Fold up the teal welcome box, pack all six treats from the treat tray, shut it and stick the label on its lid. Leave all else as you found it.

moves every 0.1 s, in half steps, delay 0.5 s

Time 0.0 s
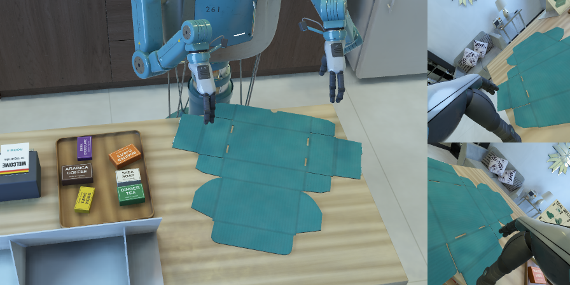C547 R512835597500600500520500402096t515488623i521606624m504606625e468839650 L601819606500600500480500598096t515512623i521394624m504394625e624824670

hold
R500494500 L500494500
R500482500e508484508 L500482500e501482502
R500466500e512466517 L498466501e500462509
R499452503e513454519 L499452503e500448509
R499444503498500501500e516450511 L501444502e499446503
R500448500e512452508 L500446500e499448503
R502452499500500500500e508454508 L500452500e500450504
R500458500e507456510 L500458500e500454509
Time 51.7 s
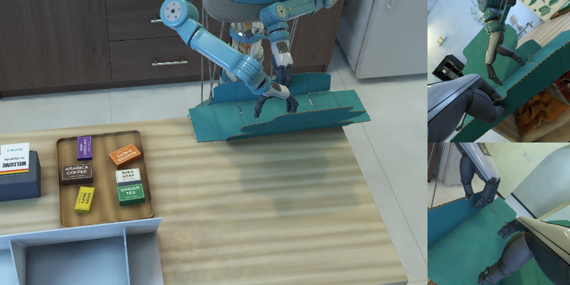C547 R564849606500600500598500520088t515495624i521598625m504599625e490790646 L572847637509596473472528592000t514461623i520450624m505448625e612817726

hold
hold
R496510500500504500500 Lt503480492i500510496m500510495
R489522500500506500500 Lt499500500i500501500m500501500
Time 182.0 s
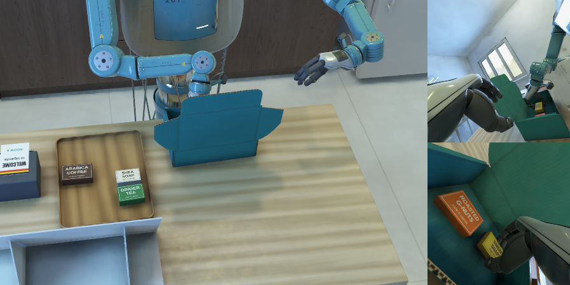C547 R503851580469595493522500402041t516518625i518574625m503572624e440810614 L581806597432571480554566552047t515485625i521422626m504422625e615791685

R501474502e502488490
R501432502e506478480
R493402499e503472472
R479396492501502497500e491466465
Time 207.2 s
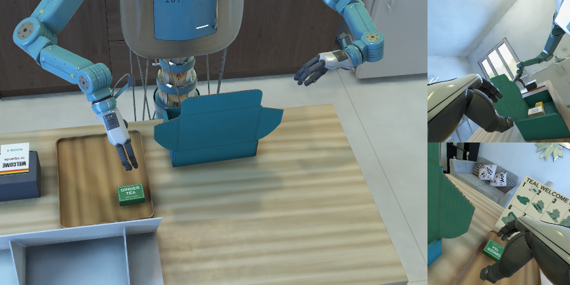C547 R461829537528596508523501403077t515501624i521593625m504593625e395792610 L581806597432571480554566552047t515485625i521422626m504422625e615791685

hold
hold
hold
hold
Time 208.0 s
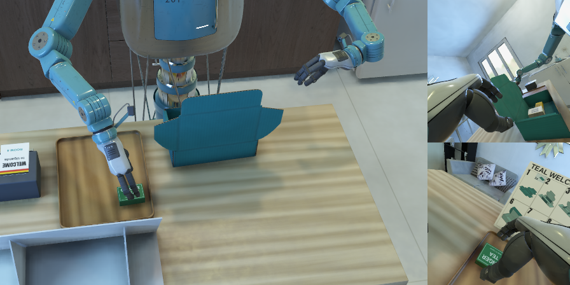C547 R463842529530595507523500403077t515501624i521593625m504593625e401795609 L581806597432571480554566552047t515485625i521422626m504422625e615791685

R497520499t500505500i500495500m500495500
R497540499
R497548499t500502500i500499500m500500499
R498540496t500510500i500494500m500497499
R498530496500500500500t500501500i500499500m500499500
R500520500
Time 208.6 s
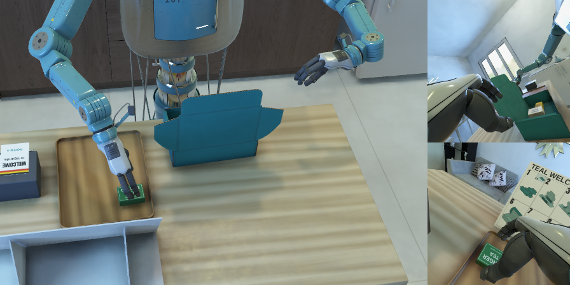C547 R463842529530595507523500403077t515501624i521593625m504593625e402796610 L581806597432571480554566552047t515485625i521422626m504422625e615791685

R500510500
hold
hold
hold
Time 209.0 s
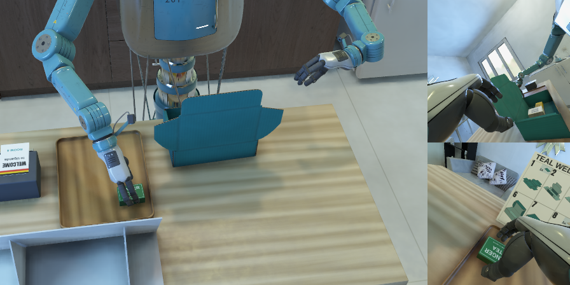C547 R462851529530595507523500403064t515509624i521586625m504589625e404798610 L581806597432571480554566552047t515485625i521422626m504422625e615791685

hold
hold
R500498500
hold
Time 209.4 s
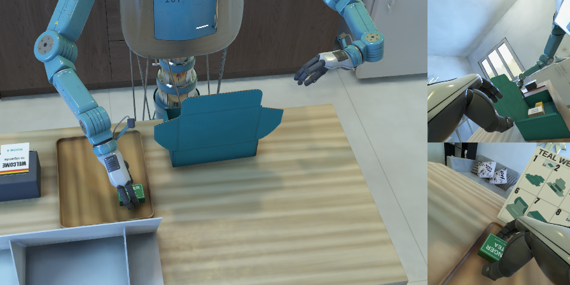C547 R462853529530595507523500403067t515506624i521588625m504588625e405799610 L581806597432571480554566552047t515485625i521422626m504422625e615791685

hold
R499500498
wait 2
Rt500506500i500494500m500494500
Rt500512500i500488500m500489500
Rt500512500i500488500m500488500
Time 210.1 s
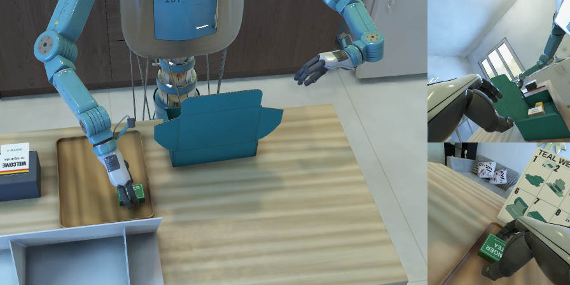C547 R462853529530595507523500403067t515506624i521588625m504588625e404799610 L581806597432571480554566552047t515485625i521422626m504422625e615791685

Rt500511500i500488500m500488500
Rt500499500i500499500m500500499
Rt501516498i500491499m500497499
Rt502533492i499482496m500492497
Rt504543486i499474493m500487497
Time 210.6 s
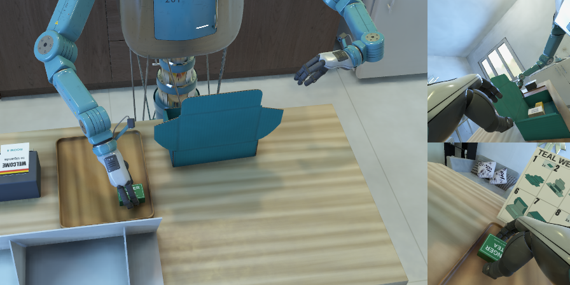C547 R462853529530595507523500403049t515514624i521578625m504579625e405799610 L581806597432571480554566552047t515485625i521422626m504422625e615791685

Ri499473492m500486496
Rt504542485i500470491m501483495
hold
hold
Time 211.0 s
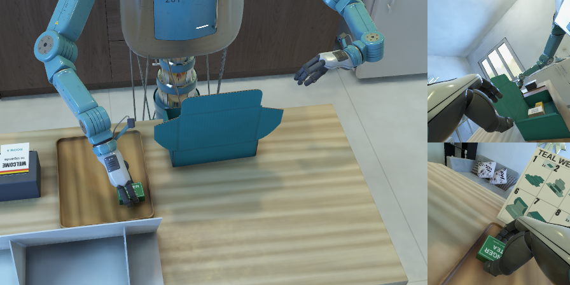C547 R462853529530595507523500403047t515515624i521577626m504578625e405799610 L581806597432571480554566552047t515485625i521422626m504422625e615791685

hold
R502454504
R501408508e468468492
R503390521
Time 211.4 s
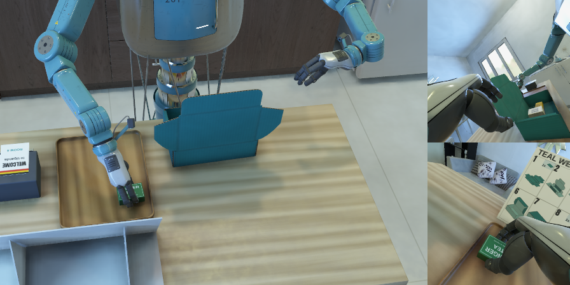C547 R462853529530595507523500403044t515518624i521576626m504578625e405799610 L581806597432571480554566552047t515485625i521422626m504422625e615791685

R508404538
R512432567
R516460591
R517482604
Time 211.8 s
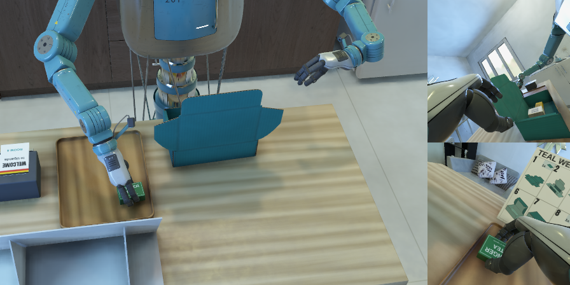C547 R462844529530595507523500403044t515517624i522576626m505578625e401796610 L581806597432571480554566552047t515485625i521422626m504422625e615791685

R522494604
R532502604
R548506599t506542485m500483496
R568504586
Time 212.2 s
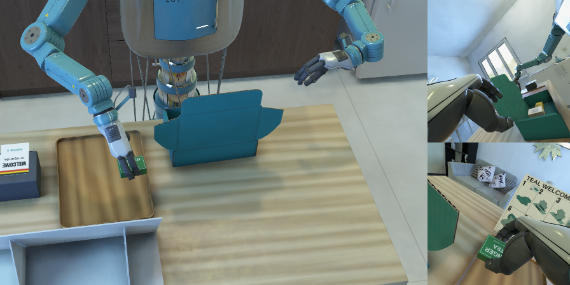C547 R464829540530595507523500403044t515517624i522576626m505578625e392792613 L581806597432571480554566552047t515485625i521422626m504422625e615791685

R587502569e557538486
R600504550e581538475
R606506537e594538476
R601516532502502499500e594536485
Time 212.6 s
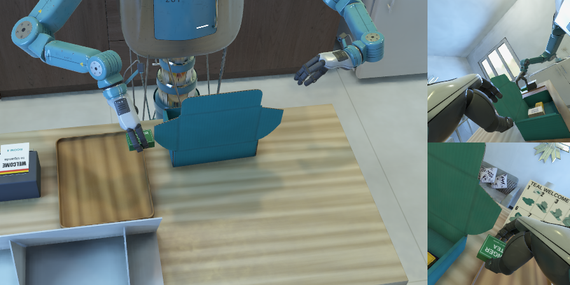C547 R471828564530595507523500403044t515517624i522576626m505577625e388796620 L581806597432571480554566552047t515485625i521422626m504422625e615791685

R586526528
R553518516500500500500
R518506507
hold
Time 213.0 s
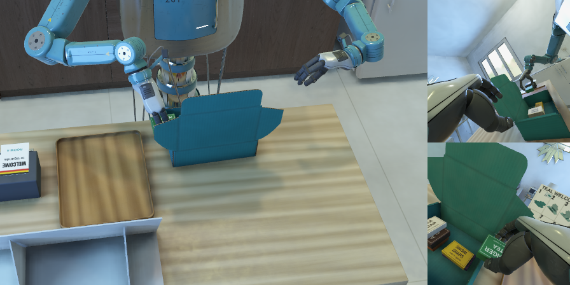C547 R489829574530595507523500403044t517517625i522576626m505577625e404804616 L581806597432571480554566552047t515485625i521422626m504422625e615791685

hold
hold
R499524498
R497548499
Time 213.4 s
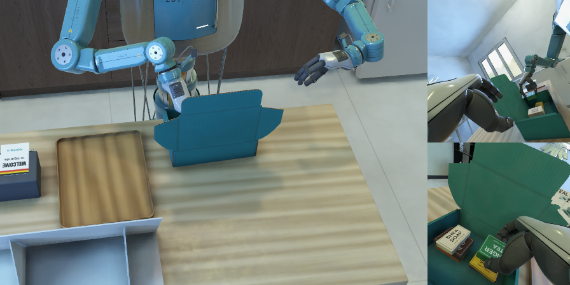C547 R504832579530595507522501402044t517517625i522576626m505577625e415808615 L581806597432571480554566552047t515485625i521422626m504422625e615791685

R496558502
R499552503
R502540504
R502524504
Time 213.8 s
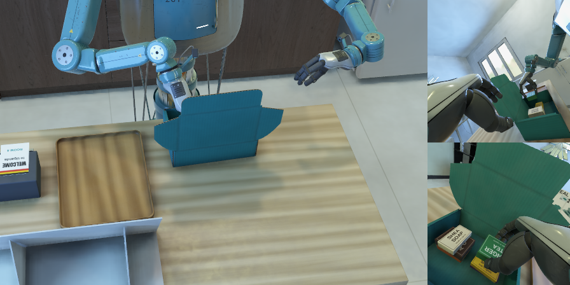C547 R503834579530595507522501402044t517517625i522576626m505577625e414809616 L581806597432571480554566552047t515485625i521422626m504422625e615791685

hold
hold
hold
hold
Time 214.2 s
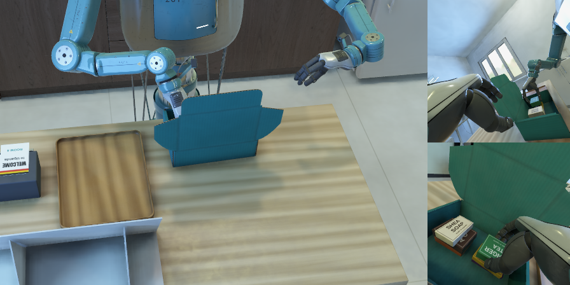C547 R503845579530595507522501402044t517517625i522576626m505577625e413812620 L581806597432571480554566552047t515485625i521422626m504422625e615791685

Rt502533490i498477494m500488497
Rt500512498i499492499m500496499
R500502500t500499500i500501500m500501500
Rt500499500i501501500m500501500
Rt500499500i501502500m500502500
Rt500499500i500502500m500502500
Rt500495500i500505500m500505500
Rt499491500i499509500m500508500
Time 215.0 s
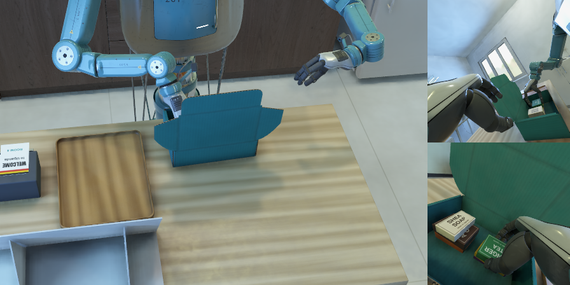C547 R503846580530595507522500402047t516515625i522577626m505578626e413812621 L581806597432571480554566552047t515485625i521422626m504422625e615791685

Rt499494500i499506500m499506500
Rt499498500i499501500m499502500
R500492500t499501500m499498500
R500452500m500498500e502486479
R497410499501500497500t500501500e501476467
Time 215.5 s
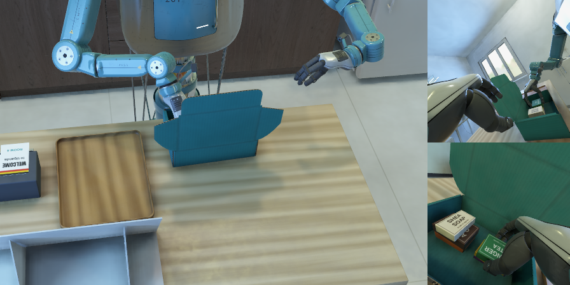C547 R503846580530595507522501402056t516511625i523582626m505582626e413812621 L581806597432571480554566552047t515485625i521422626m504422625e615791685

R477398493504502489500t500501500e477470473
R451408489506502480500
R430416485509502472500
R421418484513500466500
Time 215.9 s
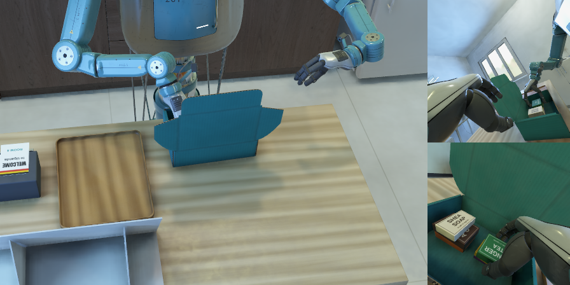C547 R503845580530595508522501402063t515507625i522585626m504585626e413811619 L581806597432571480554566552047t515485625i521422626m504422625e615791685

R421420484514500463500
R426424480514502463500
R437424471514502463500
R447422460515502460500
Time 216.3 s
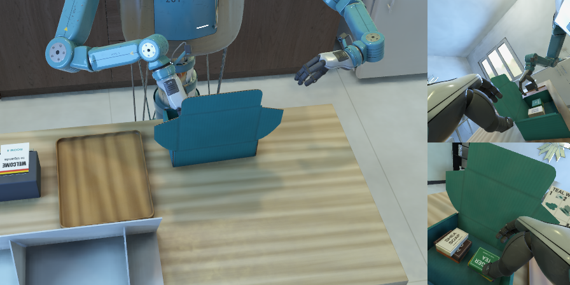C547 R495822578543590510521502402062t515508625i521585626m504585626e403805617 L581806597432571480554566552047t515485625i521422626m504422625e615791685

R456420449515502460500
R465420441514502463500
R496430432510502469500
R531446427508502474500
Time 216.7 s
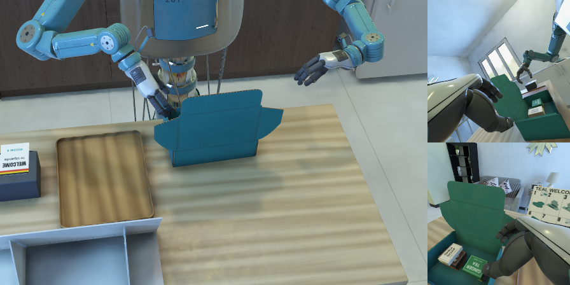C547 R482807575562576517521505402062t515508625i521585626m504585626e385795623 L581806597432571480554566552047t515485625i521422626m504422625e615791685

R563472431
R578492439
R556500464
R523502488
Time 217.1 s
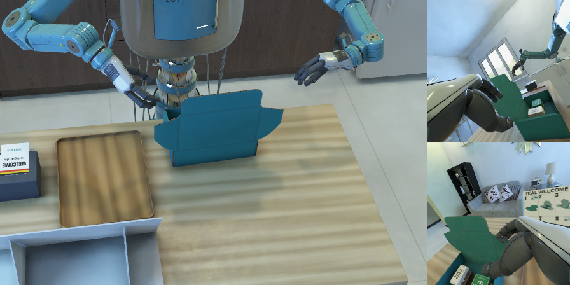C547 R475787562582553523522509403062t515508625i521585626m504585626e383791621 L580806597432571480554566552047t515485625i521422626m504422625e615791685

hold
hold
R501502502500500500500
R510504502499500498500t500504500i500495500m500494500
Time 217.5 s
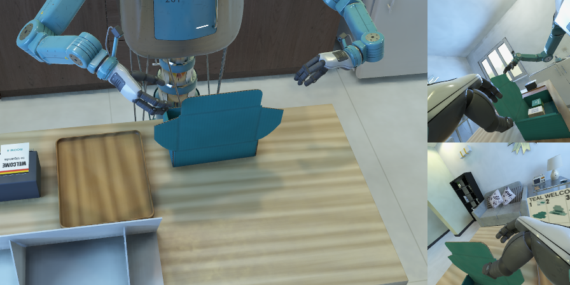C547 R488783550585547525522510403062t515508625i521585626m504585626e397793610 L581806597432571480554566552047t515485625i521422626m504422625e615791685

R528510505497500497500t500510500i500490500m500489500
R545520509t500511500i500489500m500488500
R554528513498500501500t500510500m500494500
R549526511t500503500i500494500m500495500
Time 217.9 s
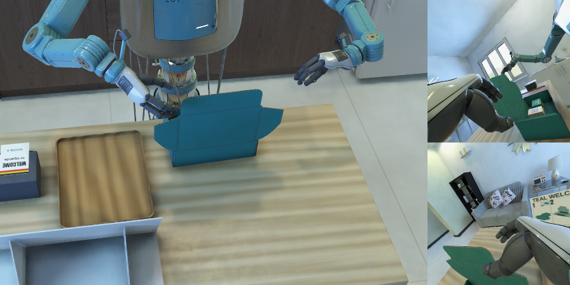C547 R488784550585547524522510403062t515508625i521585626m504585626e398793610 L581806597432571480554566552047t515485625i521422626m504422625e615791685

R536520508t500503500
R521512504t500503499i500496499m500498499
Rt501514497i499490498m500495498
Rt500502500i500499500m500499500
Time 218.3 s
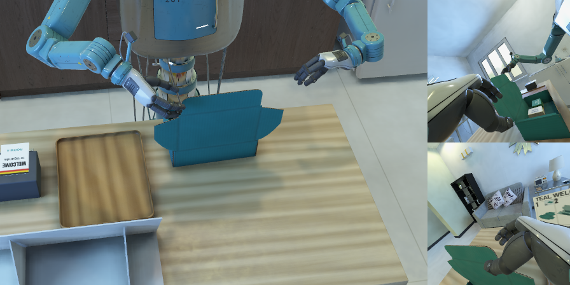C547 R496787551585547523522508403040t515519625i521574626m504573626e402796609 L581806597432571480554566552047t515485625i521422626m504422625e615791685

Rt500507499i500496499m500497500
Rt499495501i500505501m500502501
Rt499499501i500499501m500498501
Rt500502501i500497501m500496501
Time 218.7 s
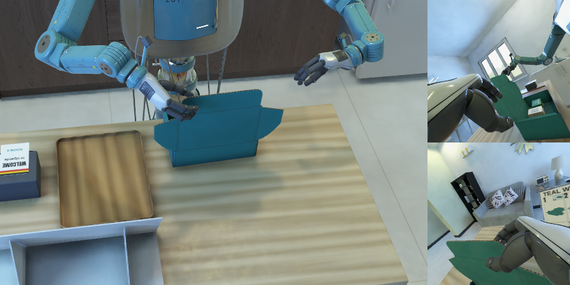C547 R501790552585547523522508403028t516525624i521567625m504569625e406798609 L581806597432571480554566552047t515485625i521422626m504422625e615791685

Ri500495500m500495500
Rt500506500i500493500m500494500
Rt500505500i500494500m500494500
Rt500505500i500494500m500494500
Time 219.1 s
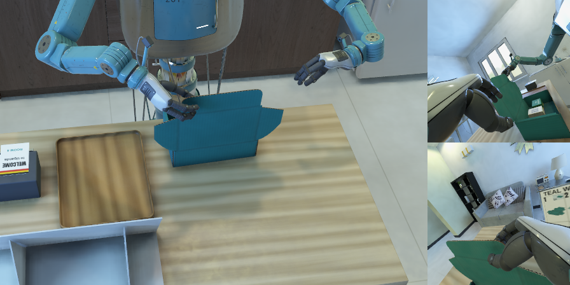C547 R501790552585547523522508403026t515526624i521567626m504568626e405798609 L581806597432571480554566552047t515485625i521422626m504422625e615791685

Rt500505500i500493500m500494500
Rt500505500i500493500m500494500
Rt500505499i500494499m500494499
Rt500505500i500496499m500495499
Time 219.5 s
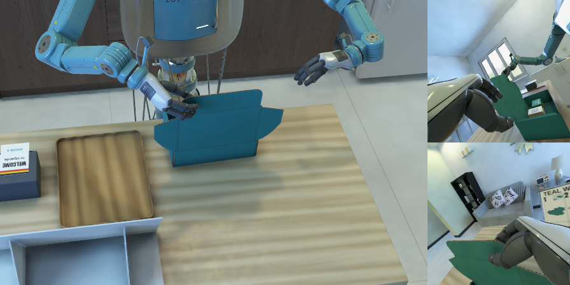C547 R501790552585547523522508403014t515532625i521560626m504561626e405798609 L581806597432571480554566552047t515485625i521422626m504422625e615791685

Rt500507498i499493498m500497499
Rt502523490i498484493m500493496
Rt505536480i497474486m501488493
Rt506539477i498472484m501487492
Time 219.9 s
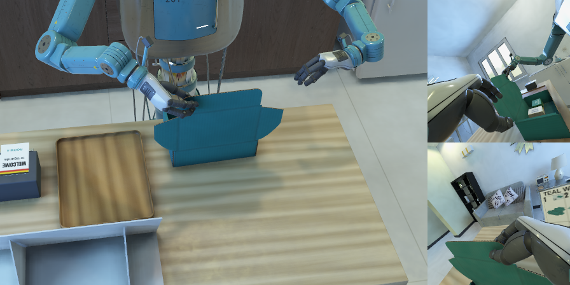C547 R501790552585547523522508403001t516537625i521553626m504554626e405798609 L581806597432571480554566552047t515485625i521422626m504422625e615791685

Ri499471484m501487492
hold
Rm500487493
hold
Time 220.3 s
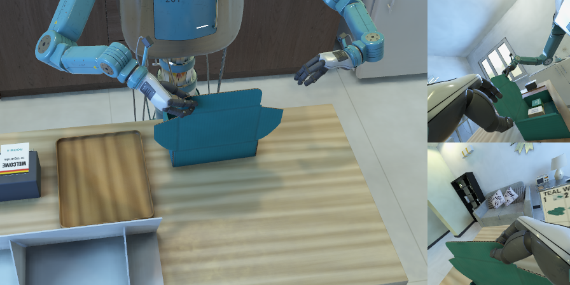C547 R501790552585547523522508403000t515540624i519551626m504552625e406798609 L581806597432571480554566552047t515485625i521422626m504422625e615791685

R498500501490500498500
R496498500475500493500
R494498501464500492500
R495500502458500490500
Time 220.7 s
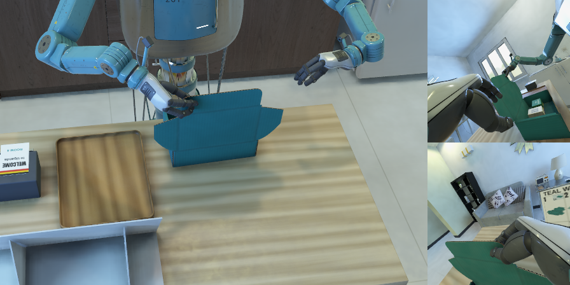C547 R501790552585547523522508403000t516540624i521551626m503551625e405798609 L581806597432571480554566552047t515485625i521422626m504422625e615791685

R498504505458498490500
R500506504458498490500
R500510504458500490500
R500514504458500490500t501538478i496469483m499491495
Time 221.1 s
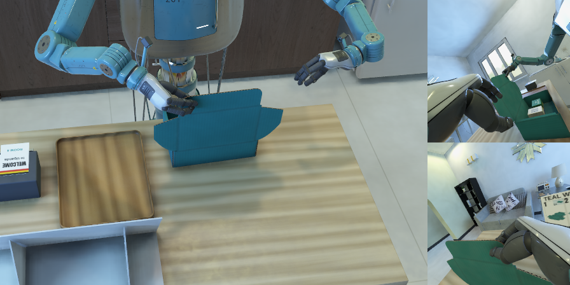C547 R501790552587547516522493403000t517540624i522551626m506551625e404800612 L581806597432571480554566552047t515485625i521422626m504422625e615791685

R502518504462500493500
R503520501467500495500e474482496
R506522499472500495500e463452475
R505526496473500494500e459422457
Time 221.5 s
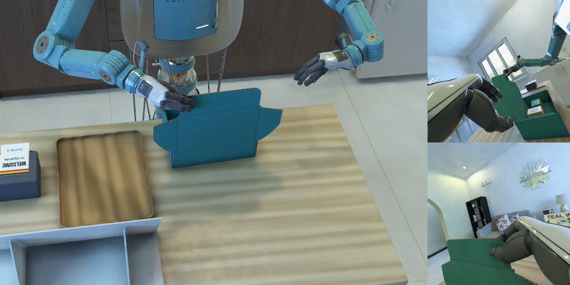C547 R500791552590543502520462410000t519540624i522553626m506549624e401805618 L581806597432571480554566552047t515485625i521422626m504422625e615791685

R500530496470502496500t499537478i496468481e473426457
R498534496467502495500e494458472
R499538498464500494500
R501542497462500493500t498535479i496467481
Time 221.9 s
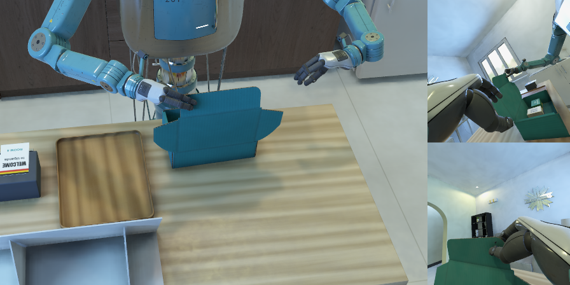C547 R500791552593537492517439422000t520541624i522553626m505549624e395800618 L580806597432571480554566552047t515485625i521422626m504422625e615791685

R502544495460500494500
R502542495461500495500t498534480m500488493
R501540493461500495500
R501540493462500493500
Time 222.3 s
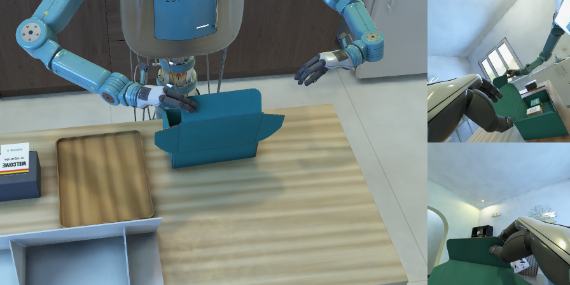C547 R501795551595526482512419443000t520543623i522554627m505551625e393790611 L581806597432571480554566552047t515485625i521422626m504422625e615791685

R502540490462500493500
R501540488461500495500i496468482m496485492
R501540487461500495500
R501538487464500494500
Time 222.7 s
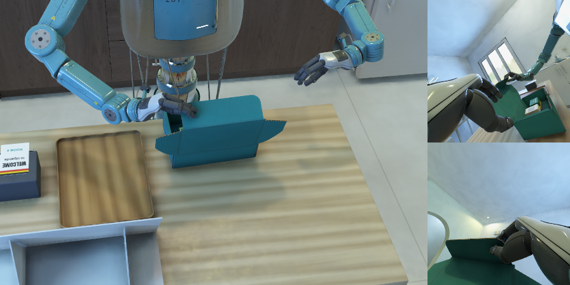C547 R501800550596514475506405470000t518542623i522553626m509553625e400794609 L581806597432571480554566552047t515485625i521422626m504422625e615791685

R501528493479500498500
hold
R499510498
Rt503536479i496471483
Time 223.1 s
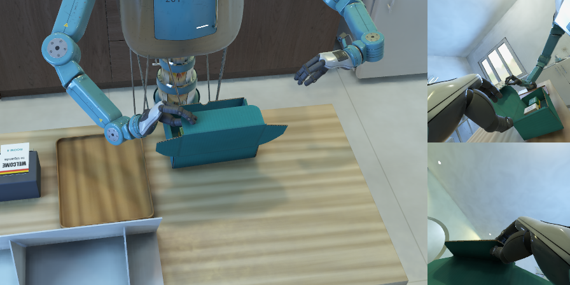C547 R501805548596501473500400496000t516542624i521552626m506553626e413798606 L581806597432571480554566552047t515485625i521422626m504422625e615791685

hold
hold
hold
hold
